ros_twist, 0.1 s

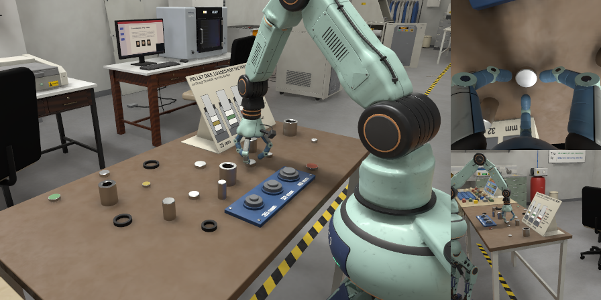R 262 -381 21, 0 0 -100, 97 24 0, 50, tips 0 -33 135, 28 16 134, -28 16 134. Base. Camera 311 693 511, 3 -92 -39, -100 -3 0

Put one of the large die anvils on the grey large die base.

twist: {linear: {x: 0.000, y: -0.004, z: -0.053}, angular: {x: 0.00, y: 0.00, z: 0.00}}
gripper: {position: 0.051}
thumb: {thumb_x: 0.000, thumb_y: 0.000, thumb_z: 0.000}
index: {index_x: 0.000, index_y: 0.000, index_z: 0.000}
middle: {middle_x: 0.000, middle_y: 0.000, middle_z: 0.000}
cmd_vel: {linear: {x: 0.000, y: 0.000}, angular: {z: 0.00}}
